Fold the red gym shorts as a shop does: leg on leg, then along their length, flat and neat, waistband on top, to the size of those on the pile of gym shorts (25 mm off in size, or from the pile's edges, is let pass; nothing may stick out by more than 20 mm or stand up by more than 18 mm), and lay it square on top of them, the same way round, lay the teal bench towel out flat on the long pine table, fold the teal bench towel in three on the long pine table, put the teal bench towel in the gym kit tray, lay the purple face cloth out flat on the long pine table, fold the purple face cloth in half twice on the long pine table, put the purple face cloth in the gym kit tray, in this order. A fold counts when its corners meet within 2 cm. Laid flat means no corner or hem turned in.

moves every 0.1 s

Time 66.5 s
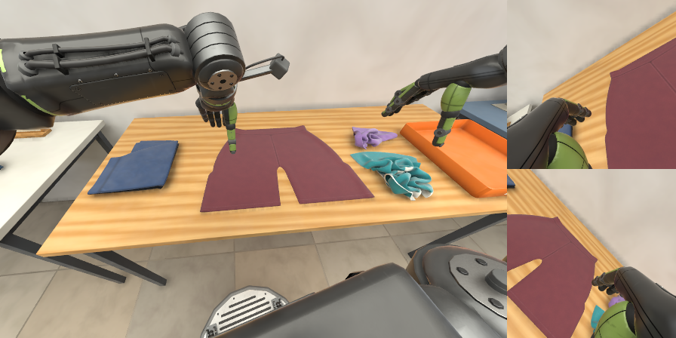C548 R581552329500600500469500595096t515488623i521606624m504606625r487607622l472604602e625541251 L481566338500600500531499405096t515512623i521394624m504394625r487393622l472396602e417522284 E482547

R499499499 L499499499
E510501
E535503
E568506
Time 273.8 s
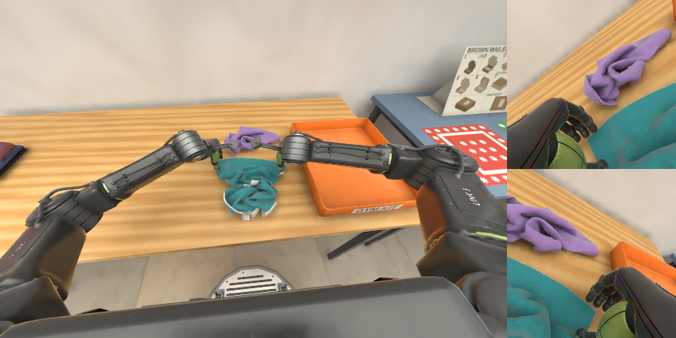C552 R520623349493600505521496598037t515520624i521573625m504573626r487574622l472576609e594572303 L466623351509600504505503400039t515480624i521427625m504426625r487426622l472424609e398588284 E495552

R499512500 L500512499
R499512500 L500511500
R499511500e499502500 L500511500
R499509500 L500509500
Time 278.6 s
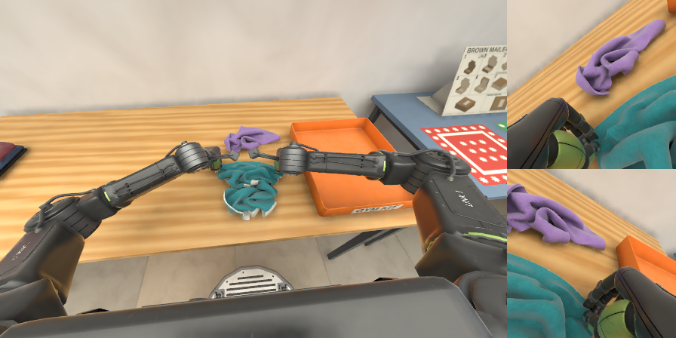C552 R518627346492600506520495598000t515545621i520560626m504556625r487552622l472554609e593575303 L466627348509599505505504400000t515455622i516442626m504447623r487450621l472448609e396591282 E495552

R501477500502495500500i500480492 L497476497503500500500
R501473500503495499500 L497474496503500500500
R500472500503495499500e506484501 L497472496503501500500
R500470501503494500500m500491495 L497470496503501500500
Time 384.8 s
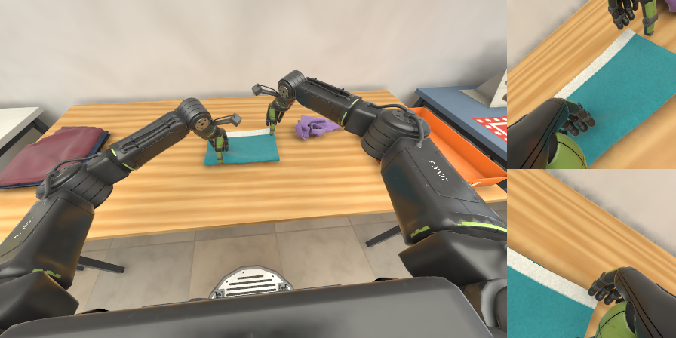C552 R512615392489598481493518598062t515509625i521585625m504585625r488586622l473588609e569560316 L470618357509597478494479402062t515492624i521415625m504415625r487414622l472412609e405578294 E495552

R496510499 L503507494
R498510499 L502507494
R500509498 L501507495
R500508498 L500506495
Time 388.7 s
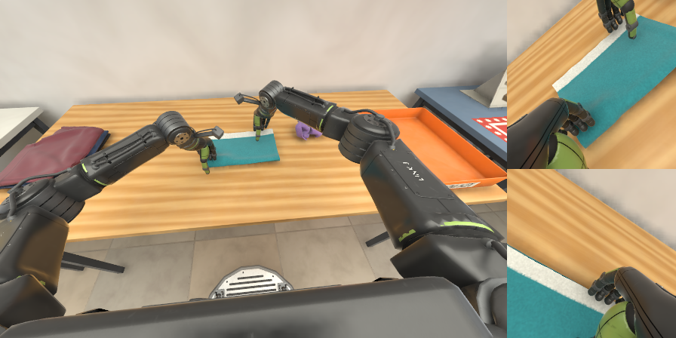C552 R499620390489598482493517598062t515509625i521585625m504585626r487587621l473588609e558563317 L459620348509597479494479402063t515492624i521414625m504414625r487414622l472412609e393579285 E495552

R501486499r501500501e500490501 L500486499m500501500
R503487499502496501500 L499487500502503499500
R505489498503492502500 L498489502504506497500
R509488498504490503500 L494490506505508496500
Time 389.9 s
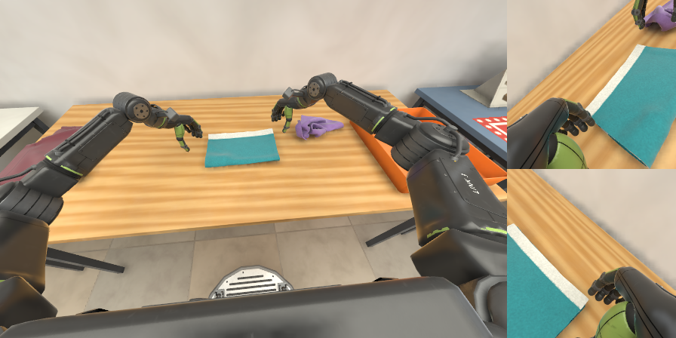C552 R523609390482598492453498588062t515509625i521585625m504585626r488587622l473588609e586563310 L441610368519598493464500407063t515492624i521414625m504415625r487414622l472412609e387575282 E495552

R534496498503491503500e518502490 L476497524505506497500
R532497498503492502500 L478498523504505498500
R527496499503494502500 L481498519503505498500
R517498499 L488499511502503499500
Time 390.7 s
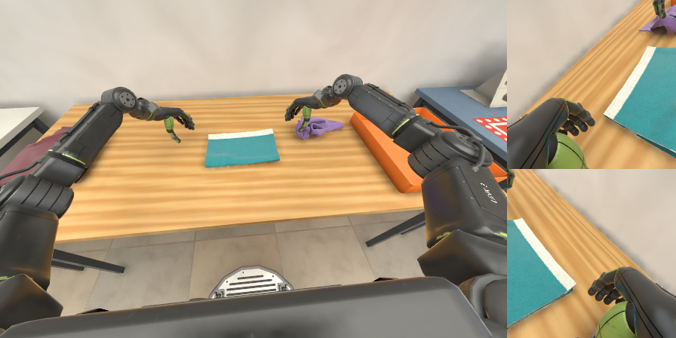C552 R536608390479598494444493582062t515509625i521585625m504585626r488587622l473588609e594565305 L432609378522598497457507410063t515492624i521414625m504415625r487414622l472412609e391575285 E495552

R491502499500504499500r500499500l500499500 L509502502500496501500t500499500i500501500r500501500l500501500
R482505499500508497500t500505500i500498500m500498500r500498500l500498500 L519505506500493503500t500498500r500502500l500502500
R474507500500510496500t500499500i500500499m500500499 L526507509500490504500t500494500i500504500m500502500e512499510
R472509500500511496500t500505500i500497500m500498500r500497500l500498500 L528508510500488504500t500497500i500503500m500503500r500503500l500502500e514498512
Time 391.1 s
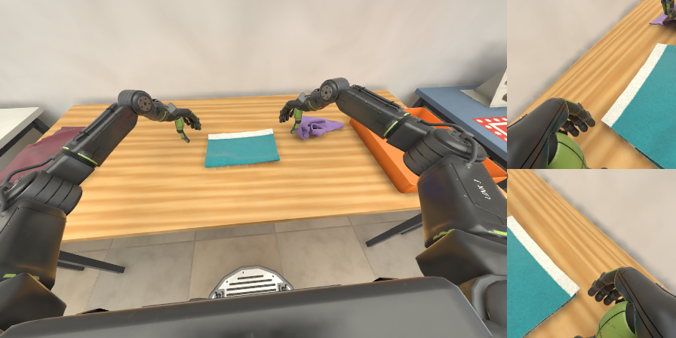C552 R528611390482598496454495588059t515510625i521584625m504584625r488585622l473586609e592564306 L439612381518598499467505406058t515489624i521417625m504416625r487416622l472414609e394575288 E495552

R469511499501512496500t500499500i500499500m500499500 L531509510501488504500t500495500i500503500m500502500r500502500
R468511499501513495500t500506499i500497500m500498500r500497500l500498500 L532509510501487505500t500499500m500503500r500502500l500502500
R468509499501513495500t500499500i500499500m500499500 L532509510500487505500t500496500i500503500m500501500
R470509499500512495500t500506500i500496500m500498500r500498500l500498500 L531509510500488505500t500501500i500501500r500502500l500502500
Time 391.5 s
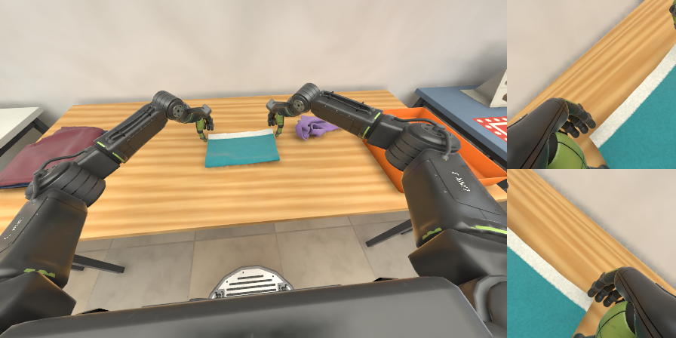C552 R515616391489599500470497595054t515513624i521582625m504583625r488582622l473584609e583564311 L453617386511599501485503401052t515486624i521419625m504418625r487418622l472416609e402575294 E495552

R474509499500511496500t499500500i500499500m499500500 L527508509500489504500t500496500i500503500m500501500
R479507500501509497500t500505500i500498500m500499500e477499508 L522505507500491503500t500501500i500500501
R488503499501505498500t500498500m500499500 L512502503500495502500i500500501
Rm500498500 Li500499500m500501500
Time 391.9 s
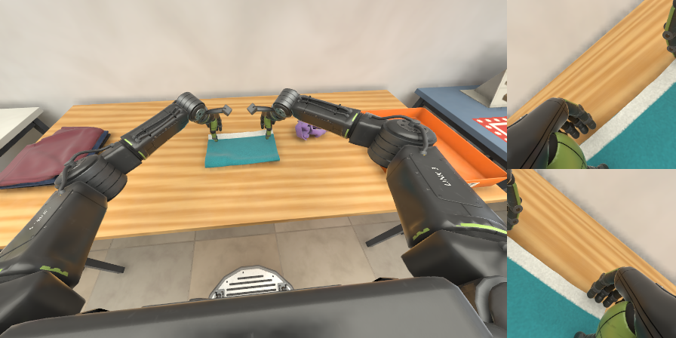C552 R508619391493600502481497598051t515515625i521580625m504581625r488581622l473583609e575564314 L460619388507600502495502400052t515486624i521420626m504419625r487419622l472417609e412576299 E495552

hold
hold
R500501498 L500502497
R500504498i500501500 L500505496
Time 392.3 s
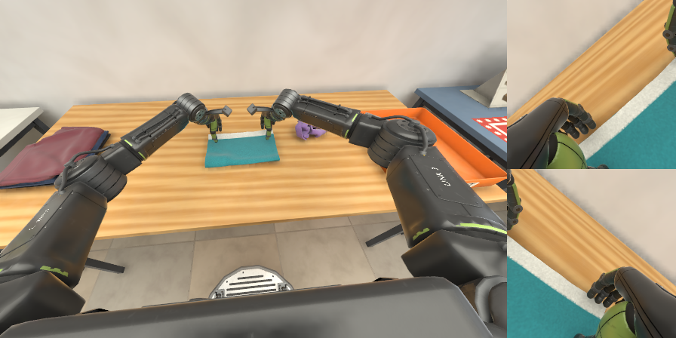C552 R508619390493600502480497598052t515513625i521580625m504580625r488581622l473583609e575564314 L460620388507600502495502400052t515486624i521420625m504419625r487419622l472417609e412576299 E495552

R499506498 L500506495
R499506497 L500506495
R500507497 L500507496
R500508498 L500507497
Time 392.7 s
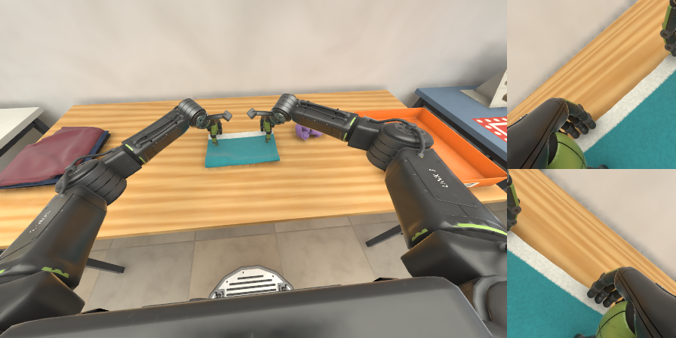C552 R508623390493600502480497598052t515513625i521581625m504580625r488581622l473583609e575566314 L460623387507600502495503400052t515486624i521420625m504420625r487419622l472417609e411578297 E495552

R500508499 L500507498
R500508499 L500507499
R500508499 L500507499
R500508499 L500506499
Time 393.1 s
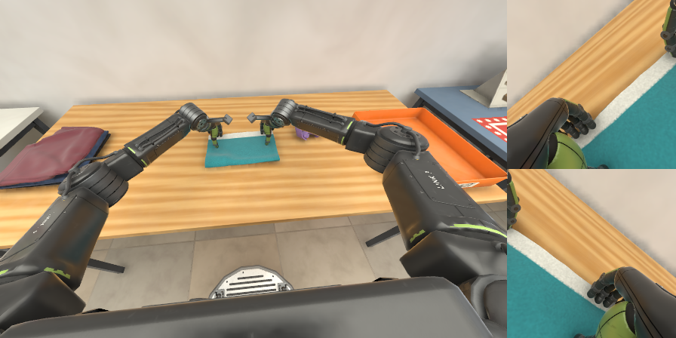C552 R508626390493600502480497598052t515513625i521581625m504580625r488581622l473583609e574568314 L460626387507600502495503400051t515486624i521420625m504420625r487419622l472417609e411580297 E495552

R500507499 L500506499
R500507499 L501506499
Rr499500500 L500506499
R501505499i500499500 L500505499
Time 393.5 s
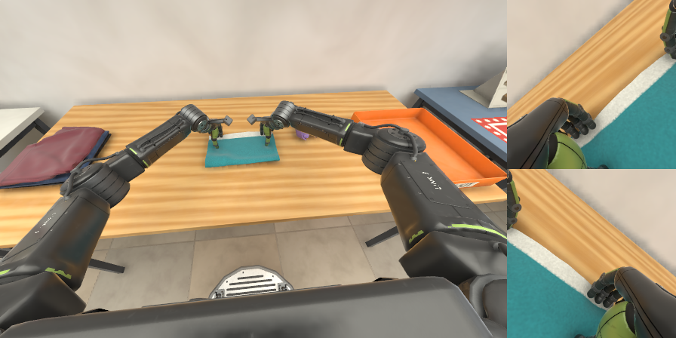C552 R507628391493600502480496598052t515513624i521580625m504580625r487581622l473583609e573569314 L460627387507600503495503400051t515487624i521420625m504421625r487419622l472417609e412580298 E495552

Lm499498500
Rm500501500
hold
Rt501501500r500496500l500496500 Lr500504500l500504500
R501504499t501507499i500496500m500498500r500494500l500494500 Lt501494500i500503500m500501500r500506500l500506500
Rt501513499i500493500m500497500 Lt501489499i500506500m500502500
Rt501517498i500491500m500495500 Lt501485498i500507499m500503500
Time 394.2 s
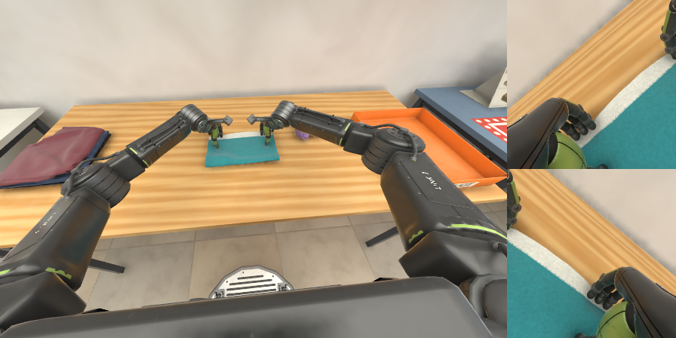C552 R507628391493600502480497598047t515516624i521578625m504579625r488577622l473577609e573569314 L460627387507600503495503400048t515484624i521422625m504421624r487423622l472423609e412580298 E495552

Rt501517498i500491499m500495500r500496500l500497500 Lt501484498i500508499m500504500r500503500l500502500
R501503498i500492499m500494500r500495500l500496500 L500503498t501487498i500508499m500505500r500505500l500503500
Rt500505499m500495500r500493500l500494500 Lt501495500i500505500r500505500l500504500
Rt500499500m500496500r500494500l500494500 Lt500500501m500504500r500506500l500505500
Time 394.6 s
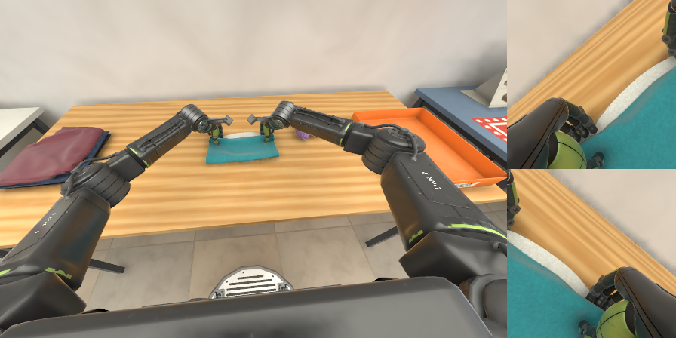C552 R507628391493600502480496598026t516531622i521570625m504572624r488572622l473573609e573569314 L461627387507600503495503400027t516470622i521429625m504426624r487428622l472426609e412580297 E495552

Rt500497501i500498500r500494500l500495500 Lt500503501m500502501r500505500l500505500
hold
Rt499496501i500501500m500500501r500499500l500501500 Lt500504501i501500500r500501500l501500500
Rt499493501i500503500m500503501r500504500l500505501 Lt500507501i500498500m500498500r500497500l500496500
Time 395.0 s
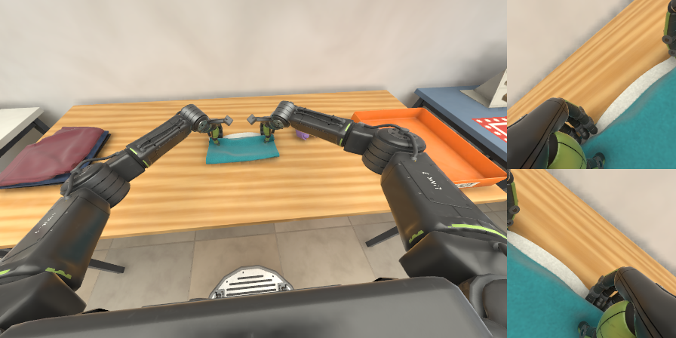C552 R507628390492600502480496598027t516529623i521570625m504570625r488568622l473569609e573569314 L461627387507600503495503400028t516472623i521429625m504428625r487431622l472430609e412580297 E495552

Rt499491502i500505501m500504501r500507499l500508500 Lt499509501i500496500r500494500l500493500
Rt499491502r500507499 Lt499509501m500497500
Rt500491501i500504501m500504501r500506500 Lt500508501i500497501m500498501r500495499
Rt500492500i500503500r500504500 Lt500507501i500497501m500498501
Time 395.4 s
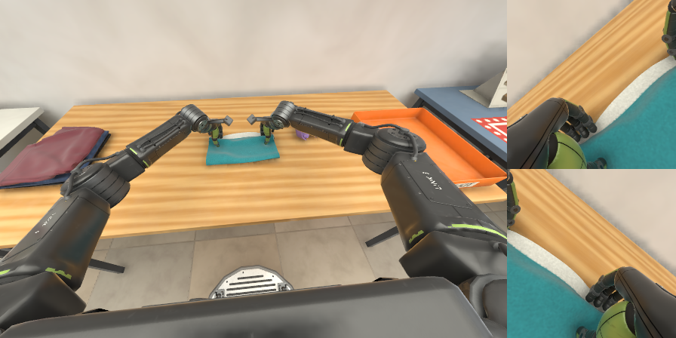C552 R507627391492600502480496598037t515522624i521573626m504574625r488575621l473576609e573569314 L461627387507600503495503400037t515478624i521426625m504426625r487425621l472423609e412580298 E495552

Rt500492500i500503500r499503500 Lt500507501
R501503499t500496500i501501500m500500501r499500500l500498500 Lt500502501i500499501r500504500l500504500
Rt500503500i500498500m500499500r500493500l500494500 Lt500495500i500502500m500501500r500507501l500506500
Rt501510499i500495499m500498499 Lt501489498i500505499m500502500
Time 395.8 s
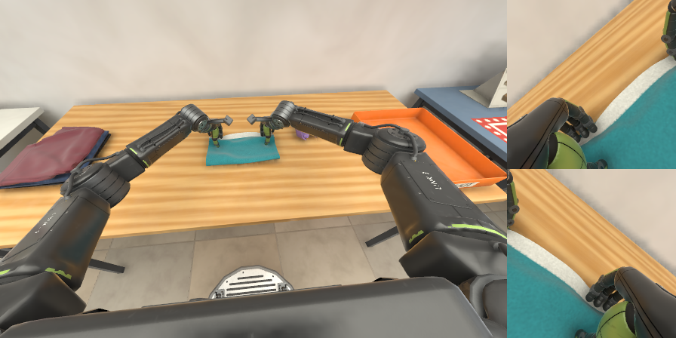C552 R507627391493600502480496598039t515519624i521573625m504574625r488573621l472573609e573569314 L461627387507600503495503400038t515479624i521426626m504426625r487428622l472428609e412580298 E495552

Rt501516498i500492499m500497499 Lt501486497i500507498m500503499
Rt501519496i500491498m500496499 Lt501486497i500507498m500504499r500503500
Rt501516496i500492499m500496500r500497500l500499500 Lt501488498i500507499m500504500l500501500
Rt501512497i500492499m500495500r500496500l500497500 Lt501490498i500507499m500504500r500503500l500502500
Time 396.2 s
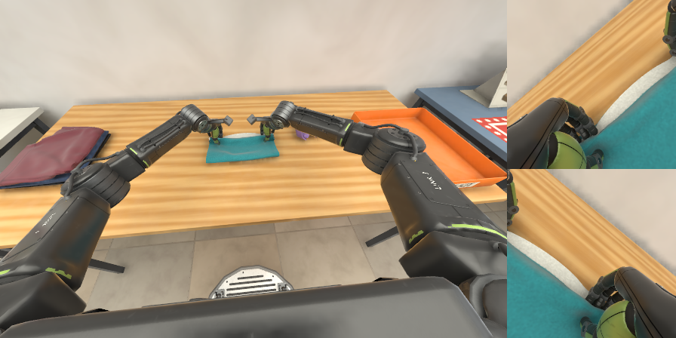C552 R507628391493600502480496598017t516536621i521567624m504569624r488569621l472570609e573569314 L461627387507600503495503400020t516466622i521432624m504430624r487431622l472430609e412580297 E495552

Rr500496500l500496500 Lt501490497i500507499m500504500r500503500l500503500
Rt500504500r500496500l500496500 Lt500492498i500507499m500505500r500504500l501504500
Rt500505499i500494499m500496500r500496500l500496500 Lt500492498
Rt500504499r500496500 Li500506499r500503499l500503500
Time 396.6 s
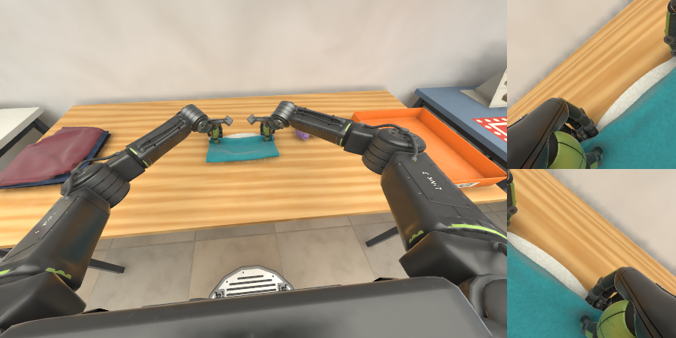C552 R507628391493600502480496598014t516537622i521565625m504567625r488565622l472565609e573569314 L461627387507600503495503400015t516464622i521435624m504433625r487434622l473434609e412580297 E495552

Rt500508497i499492498m500495499r500496500l500497500 Lt500490497i500508498m500505499r500503499l500502500
Rt500508498r500496500 Lr500504499l500502500
Rt500511497i499491498m500495499 Lt500489496i500508498m500505499l500502500
Rt501511496m500495499 Li500508498m500505499
Rt501512496i500491498m500495499r500497500l500499500 Lt500488496
Ri500491497m500494499l500498500 Lr500502500l500501500
Li499508498
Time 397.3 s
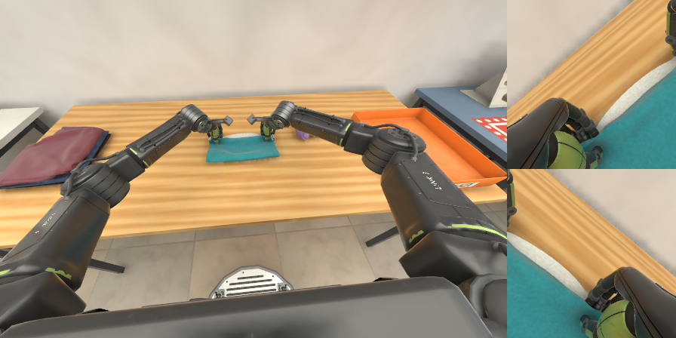C552 R507627391493600502480496598011t517538622i520562625m504565625r488561622l472562609e573569314 L461627387507600503495503400012t516463622i521436624m504435625r487437622l472437609e412580297 E495552

Rt500513496i500490497r500497499 Li499509498m500505499r500503500
Rl500499500 Ll500501500
Rm501494498 L498503498t501488496
Rt500513495i500490497r500497499l500499500 Lt501487496l500501500
Li500509497m501505498r500502500
Li500510497r500503500l500501500
hold
Lm500505499
hold
Lt500487495m500505499
Ll500501500
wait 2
R501496497 L499496498
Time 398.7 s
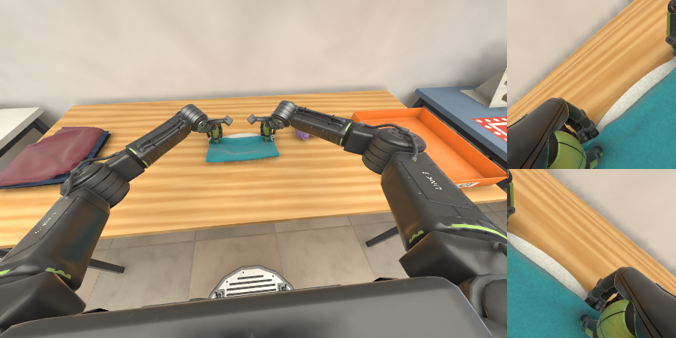C552 R507627391493600502480496598010t517538623i521562625m504564625r488560622l472560609e573569314 L461627387507600503495503400011t517462623i521437625m504436625r487439623l472440609e412580297 E495552

R501489496500500500500 L499489497500499500500
R500483496t500513495r500498500l500499500 L499483496502499500500m500505498
R500478495501500500500i499490497m500496499 L500479495502500500500t500487495i500510497
R501476494502501500500e507488500 L500476494502500500500e493489501
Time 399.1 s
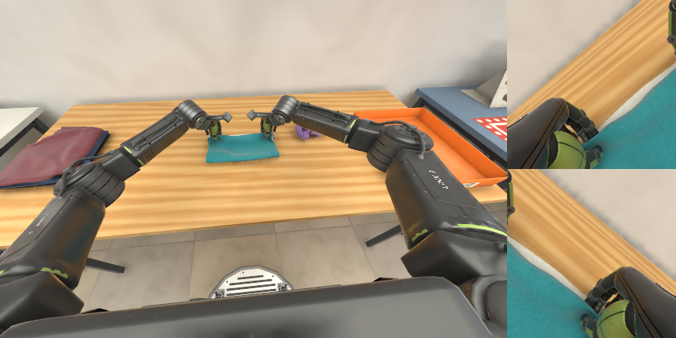C552 R508621389493600503480496598008t517538623i521562625m505561624r488558622l472559609e576566313 L461621385507600504495505400010t517462622i521437625m504437625r487441622l472440609e410579296 E495552

R501475493502500501500t500513495r500499500e509487499 L500474493502500500500
R500474492502500501500i500490497m500496499 L501474493502500500500
R501474492502500500500t500514495 L501474492502500500500
R501474489502500500500i500489497r500499500 L501473489502500500500r501501499
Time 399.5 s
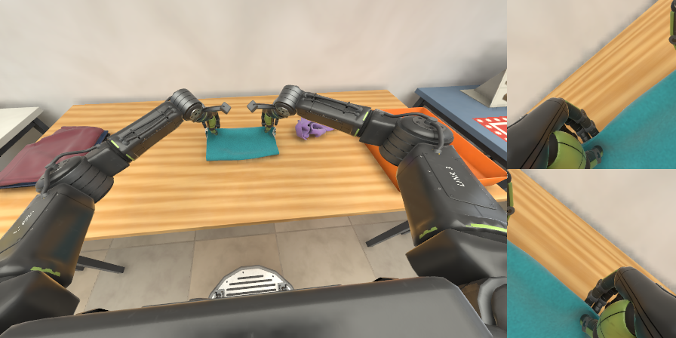C552 R508611386492599506481492598008t517538623i521561625m504561624r488557622l472559609e580561313 L461610383507599507495508400010t517462622i521438625m504437625r487441622l472440609e406574296 E495552

R501473485502500501500m500496499l500499500 L502473485502500500500
R501473482502500501500 L502473483503500500500
R502473482502500500500t500514495m500495499r500499500 L502474482r500501500
R502474482502500500500t500515494i499489496l501499500 L502474483502500500500
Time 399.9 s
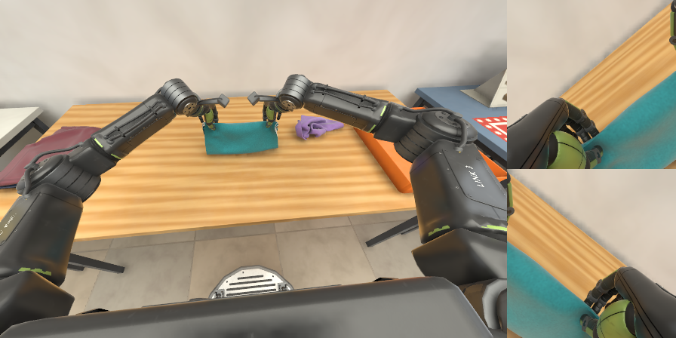C552 R509599380491599510481489598007t517539623i521561626m504561625r488556622l472558609e585557311 L461599377507599511495511401010t517462622i521437625m504437625r488441622l472440609e401571295 E495552

R502475484502500501500i499488496r500499500 L503474484503500499500
R503474487502499501500m500495498r500499500e509487496 L504474488
R504474490502499500500 L505474491501501500500
R507475493 L508475493501501500500
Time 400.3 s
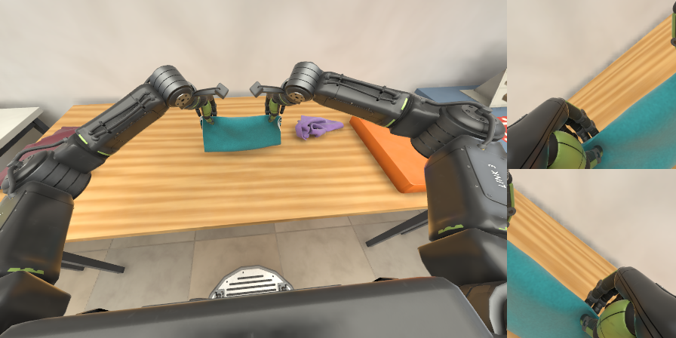C552 R510589375490599513481485597007t517539623i521561626m504560625r488556622l473557609e589552309 L463589372508599514495515401009t517462622i521437625m504437625r488441622l472440609e400568295 E495552

R510476494501500500500l500499500 L510476493501500500500e505487506
R512477494 L513477494501500500500t500487495e507487507
R513478495 L514478495e510489508
R513479496501500500500 L514480497501500500500e511490508
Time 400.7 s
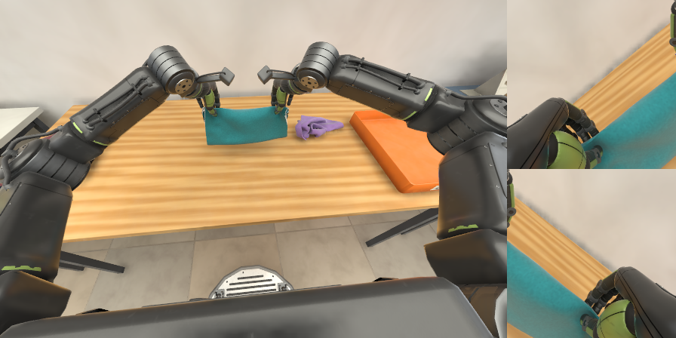C552 R515579373490599514481484597007t517539623i521561626m504560625r488556622l473557609e593548307 L468579370508598515495516401009t517462622i521437625m504437625r488441622l472440609e402563297 E495552

R513480497 L513481498
R512483498r500499500 L512483498501500500500
R511486499501500501500 L510485499
R507491499 L506491499501500500500
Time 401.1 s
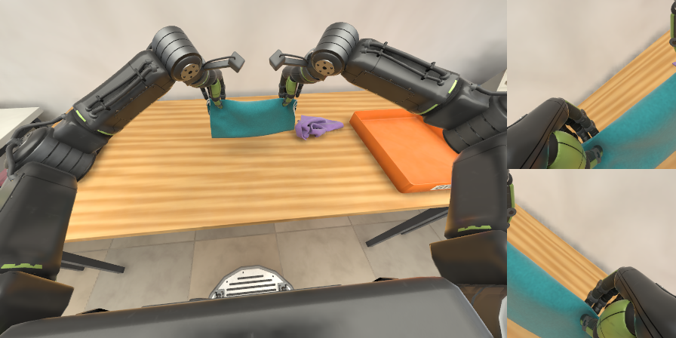C552 R520572373490598516481483597007t517539623i521561626m504560625r488555622l473556609e597546304 L473572369508598517495517402009t517462622i521437625m504437625r488441622l472440609e406558300 E495552

L502496499
R499498499
hold
hold
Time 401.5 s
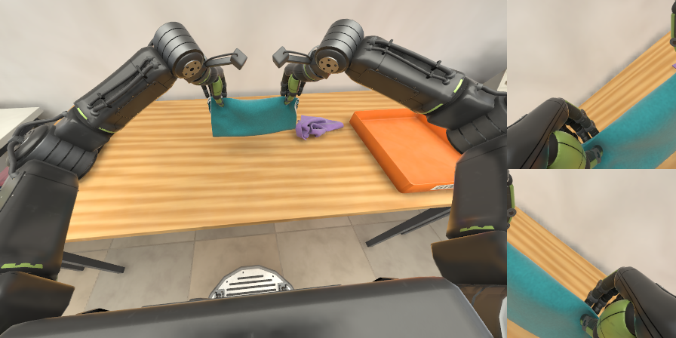C552 R521572373490598516481482597007t517539623i521561626m504560625r488555622l473556609e597546304 L474572369507598517495517402009t517462622i521437625m504437625r488441622l472440609e407558300 E495552

hold
hold
hold
hold
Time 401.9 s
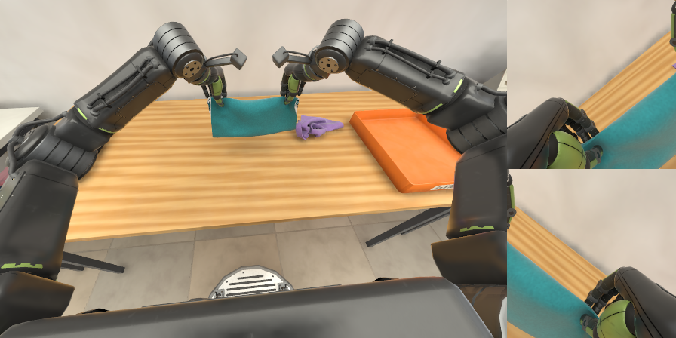C552 R521572373490598516481482597007t517539623i521561626m504560625r488555622l473556609e597546304 L474572369507598517495517402009t517462622i521437625m504437625r488441622l472440609e407558300 E495552

hold
hold
B500497500
B500491500
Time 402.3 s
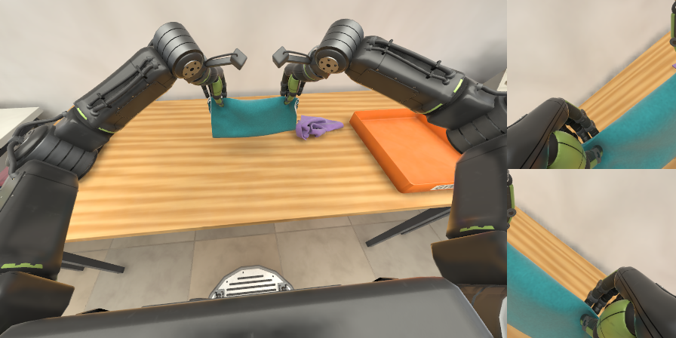C552 R521572373490598516481482597007t517539623i521561626m504560625r488555622l473556609e598546304 L474572369508598517495517402009t517462622i521437625m504437625r488441622l472440609e407558300 E495552

B500484500
B500478500
B499473500
B499468500
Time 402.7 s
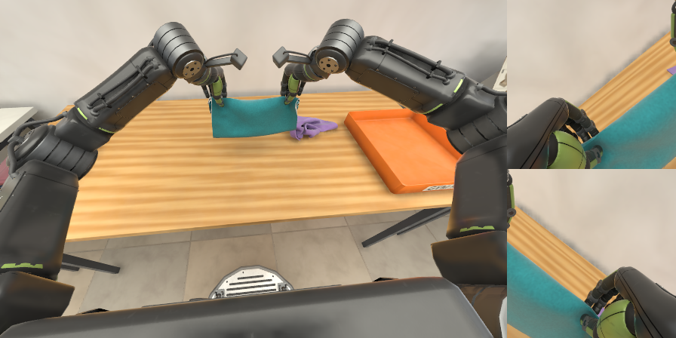C552 R521572373490598516481483597007t517539623i521561626m504560625r488555622l473556609e598546304 L474572369508598517495517402009t517462622i521437625m504437625r488441622l472440609e408558300 E495552

B499462500
B499457500
B499452500
B500448500
